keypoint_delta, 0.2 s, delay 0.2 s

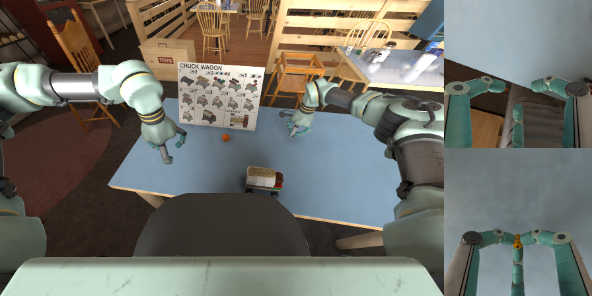R 354 541 508, 0 100 0, 64 0 77, 11, tips 0 -14 131, 12 6 132, -11 6 132. L -174 401 297, 0 100 0, 72 0 70, 46, tips 0 31 132, 26 -16 132, -27 -15 133. Base. Head 0 52. Camera 1292, 0 79 62, 100 0 0

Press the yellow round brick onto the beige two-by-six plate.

R486443476506500510492500494t500506496i490495493m510495493 L500500500497500497503500503i499501500m500500500 B500500500 E501500
